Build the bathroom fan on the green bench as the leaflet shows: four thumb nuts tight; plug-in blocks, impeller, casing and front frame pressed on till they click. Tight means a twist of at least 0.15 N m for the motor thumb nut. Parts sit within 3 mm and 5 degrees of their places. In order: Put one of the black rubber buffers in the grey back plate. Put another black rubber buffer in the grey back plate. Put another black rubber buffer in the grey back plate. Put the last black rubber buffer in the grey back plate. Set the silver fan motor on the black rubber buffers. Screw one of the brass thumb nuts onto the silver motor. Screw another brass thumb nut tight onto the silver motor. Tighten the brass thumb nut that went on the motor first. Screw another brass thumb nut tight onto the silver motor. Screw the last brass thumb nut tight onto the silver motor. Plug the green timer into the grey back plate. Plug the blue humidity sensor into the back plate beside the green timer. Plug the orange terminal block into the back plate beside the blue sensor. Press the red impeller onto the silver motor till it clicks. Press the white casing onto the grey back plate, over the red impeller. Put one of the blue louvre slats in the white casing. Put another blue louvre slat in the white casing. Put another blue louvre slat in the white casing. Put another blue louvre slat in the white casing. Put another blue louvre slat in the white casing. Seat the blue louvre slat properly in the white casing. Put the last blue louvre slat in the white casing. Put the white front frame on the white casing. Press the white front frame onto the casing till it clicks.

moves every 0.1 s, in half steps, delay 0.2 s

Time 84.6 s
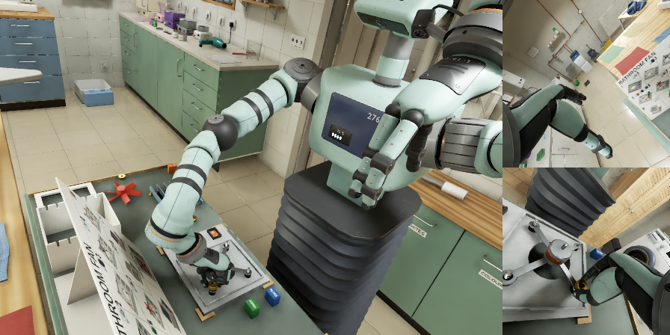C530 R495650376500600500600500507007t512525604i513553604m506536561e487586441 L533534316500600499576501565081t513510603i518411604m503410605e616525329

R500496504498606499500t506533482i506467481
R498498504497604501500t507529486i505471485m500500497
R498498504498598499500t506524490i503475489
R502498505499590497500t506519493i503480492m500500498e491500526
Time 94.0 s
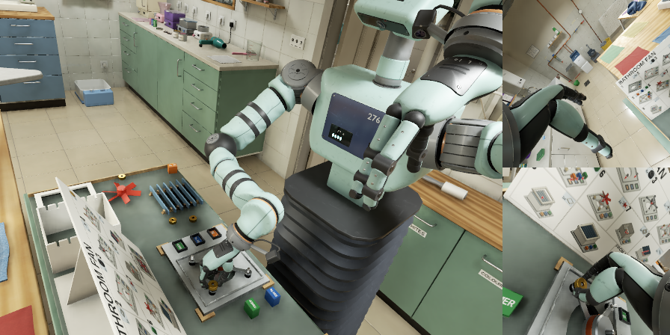C530 R495650376500600500411500454009t514525604i512556605m505538553e487604457 L533534315500600500576501565081t513510603i518411604m503410605e616525329

R501498503499392497500t500498500
R503496503500394496500e461432518
R503494503500396496500
R497494503499402497500i500499499
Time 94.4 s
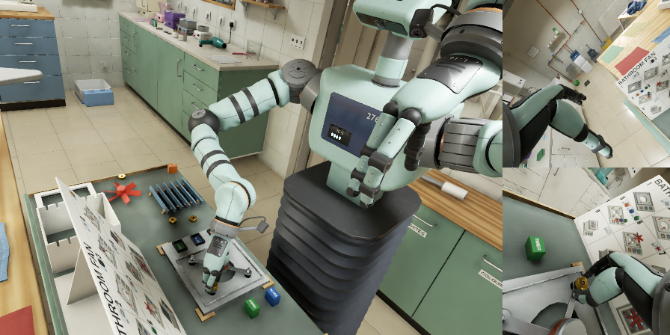C530 R495650377499600501472501404013t514522604i513559605m505538553e475593467 L533534316500600499576501565081t513510603i518411604m503410605e616525329

R495494502498408499500
R497494501499404497500i499498499
R502494501499398497500
R502494501499394497500i500497500
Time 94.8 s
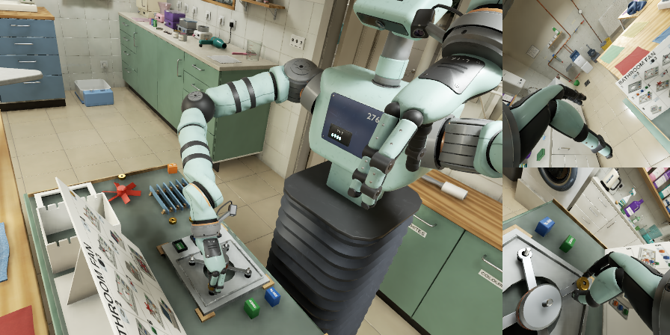C530 R495650377498600501544502410014t514522604i513560605m505538553e472582464 L533534316500600499576501565081t513510603i518411604m503410605e616525329

R502496501499394497500
R504496502501394498500
R504496502502394501500
R503496503501422503500t500499500i500500501m500499502
